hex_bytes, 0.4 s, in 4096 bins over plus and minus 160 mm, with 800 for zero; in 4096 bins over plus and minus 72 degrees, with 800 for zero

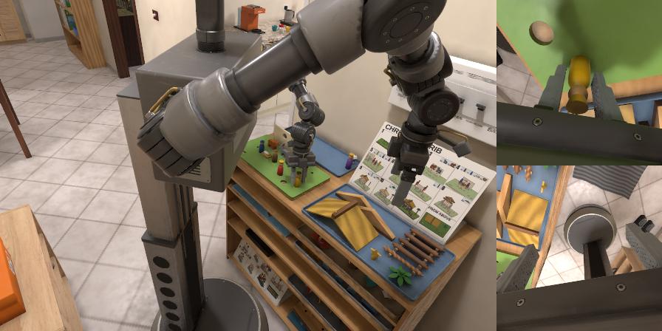R 363 452 556, 0 100 0, -34 0 -94, 110. L 238 809 1002, 1 98 -19, 99 1 12, 33. Base. Camera 862, 2 59 80, 100 -4 0

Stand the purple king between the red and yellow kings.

8008008008008008000007A180262E7FC80780099B800800800
